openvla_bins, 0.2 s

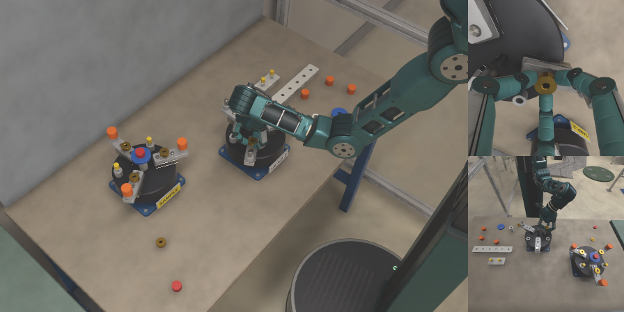R 53 -46 1395, -1 60 80, -44 71 -54, 23, tips 0 -20 152, 17 10 152, -16 9 152. Camera 1221, 1 -60 -80

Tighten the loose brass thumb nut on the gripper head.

128 128 128 128 127 129 45 128 119 132 140 135 134 118 134 133
